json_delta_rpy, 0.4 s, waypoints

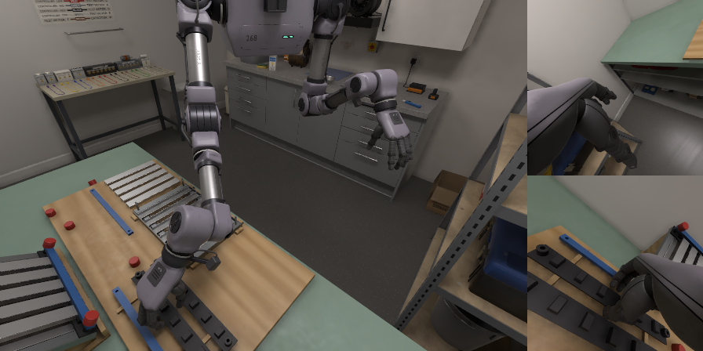R 605 -419 38, 0 0 -100, 50 -87 0, 37, tips 15 21 125, 23 73 126, 5 73 126, -11 40 66, -27 38 60. L 410 260 214, 0 0 -100, -100 0 0, 96, tips 15 12 123, 26 -105 124, 5 -106 125, -16 -106 122, -40 -102 103. Base. Camera 933 -315 634, -76 27 -60, 32 95 2

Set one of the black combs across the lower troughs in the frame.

{"right": {"position": {"x": 0.0, "y": 0.0, "z": -10.0}, "rotation": {"roll": 0.1, "pitch": 0.2, "yaw": -0.8}, "thumb": {"thumb_x": 0.1, "thumb_y": 0.4, "thumb_z": 0.0}, "index": {"index_x": 0.1, "index_y": -0.6, "index_z": 0.0}, "middle": {"middle_x": 0.0, "middle_y": -0.2, "middle_z": 0.0}, "ring": {"ring_x": -0.1, "ring_y": 0.0, "ring_z": 0.1}, "little": {"little_x": -0.3, "little_y": -0.1, "little_z": 0.1}}, "left": {"position": {"x": 0.4, "y": -0.2, "z": -0.4}}, "base": {"forward": -0.2, "left": -0.1, "turn_left": 0.0}}
